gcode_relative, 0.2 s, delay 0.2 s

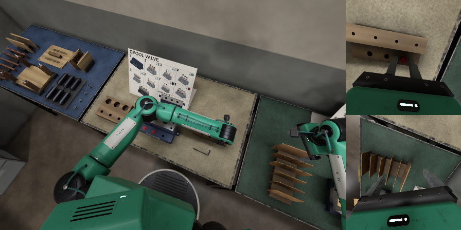R 502 -518 232, 0 0 -100, 92 39 0, 110. L 494 -233 39, 15 -1 -99, -10 -99 0, 33. Base. Camera 209 -113 942, 36 18 -92, 31 -95 -7

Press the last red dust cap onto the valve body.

T1 G91 G1 X0.0 Y0.0 Z0.0 A0.0 B0.0 C0.0 S110.0
T2 G91 G1 X-0.7 Y0.7 Z-1.3
